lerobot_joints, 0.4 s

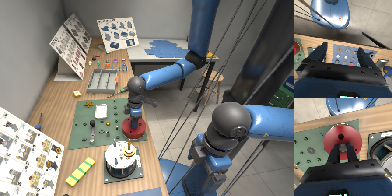R joints -19 -18 103 0 -85 19, 304 -137 60, 0 0 -100, -1 100 0, 25. L joints -10 -47 141 0 -94 10, 159 202 192, 0 0 -100, 0 100 0, 94. Torso joints 845. Base. Camera 407 399 645, -22 -76 -61, -97 21 9
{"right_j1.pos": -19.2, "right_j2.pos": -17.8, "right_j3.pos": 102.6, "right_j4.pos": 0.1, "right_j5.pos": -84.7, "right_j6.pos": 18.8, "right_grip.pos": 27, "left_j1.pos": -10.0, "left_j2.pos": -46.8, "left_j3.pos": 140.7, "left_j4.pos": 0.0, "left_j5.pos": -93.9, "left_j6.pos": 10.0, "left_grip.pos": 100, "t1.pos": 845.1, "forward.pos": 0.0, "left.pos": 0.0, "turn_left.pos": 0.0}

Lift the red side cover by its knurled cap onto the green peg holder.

{"right_j1.pos": -19.2, "right_j2.pos": -17.5, "right_j3.pos": 100.6, "right_j4.pos": 0.1, "right_j5.pos": -83.0, "right_j6.pos": 18.8, "right_grip.pos": 0, "left_j1.pos": -9.9, "left_j2.pos": -46.8, "left_j3.pos": 140.7, "left_j4.pos": 0.0, "left_j5.pos": -93.9, "left_j6.pos": 9.9, "left_grip.pos": 100, "t1.pos": 845.1, "forward.pos": 0.0, "left.pos": 0.0, "turn_left.pos": 0.0}
